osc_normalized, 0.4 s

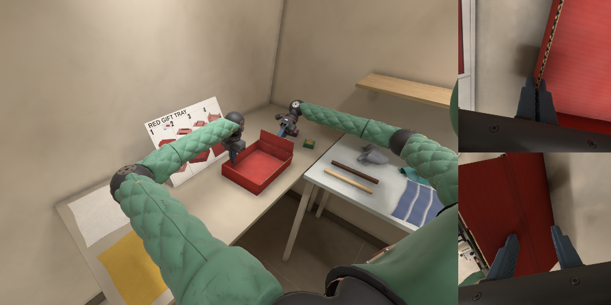R 859 -320 79, -31 67 -67, 29 -61 -74, 45. L 844 -45 49, 0 0 -100, -91 -42 0, 2. Base. Camera 79 349 701, 73 -36 -58, -42 -91 3

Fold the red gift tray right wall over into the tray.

[-0.060, 0.124, -0.027, -0.079, -0.038, 0.012, 0.18, 0.000, 0.000, 0.000, 0.000, 0.000, 0.000, 1.00, 0.000, 0.000, 0.000]
